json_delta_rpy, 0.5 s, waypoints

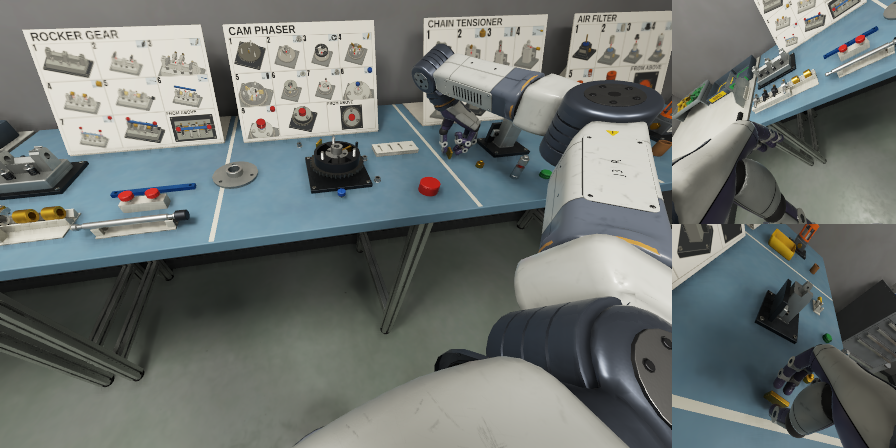R 508 -638 25, 0 0 -100, -54 -84 0, 18, tips 15 30 124, 24 63 125, 6 64 125, -10 40 66, -21 39 60. L 400 400 164, 0 0 -100, -100 0 0, 96, tips 15 12 123, 21 -106 124, 4 -106 125, -13 -107 122, -28 -104 102. Base. Head -31 46. Camera 119 -41 384, 60 -35 -72, -51 -86 0

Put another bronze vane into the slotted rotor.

{"right": {"position": {"x": -0.2, "y": 0.0, "z": -2.0}, "rotation": {"roll": 0.1, "pitch": -0.1, "yaw": -0.1}, "grip": 0.08, "thumb": {"thumb_x": 0.0, "thumb_y": 5.0, "thumb_z": 0.0}, "index": {"index_x": 0.0, "index_y": -5.0, "index_z": 0.0}, "middle": {"middle_x": 0.0, "middle_y": -5.0, "middle_z": 0.0}, "ring": {"ring_x": 0.0, "ring_y": 0.1, "ring_z": 0.0}, "little": {"little_x": 0.3, "little_y": -0.1, "little_z": 0.1}}, "left": {"position": {"x": 0.1, "y": -0.3, "z": 0.1}}}
